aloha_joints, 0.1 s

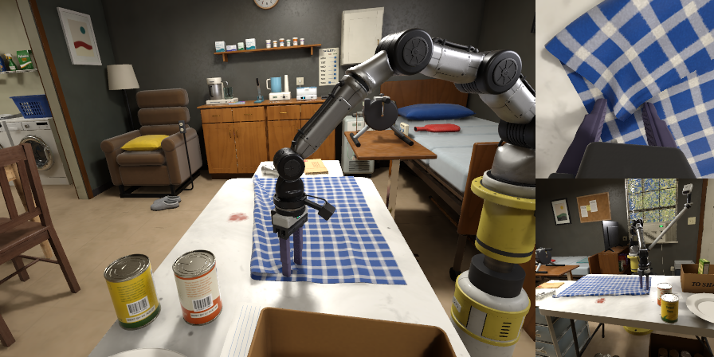R joints -17 50 17 69 0 44 45, 523 158 15, 0 0 -100, -47 -88 0, 39. Camera 476 694 419, 16 -93 -34, -99 -14 -6
[-0.294, 0.877, 0.301, 1.196, -0.002, 0.769, 0.783, 0.49]

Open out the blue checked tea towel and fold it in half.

[-0.294, 0.877, 0.301, 1.196, -0.002, 0.769, 0.783, 0.43]
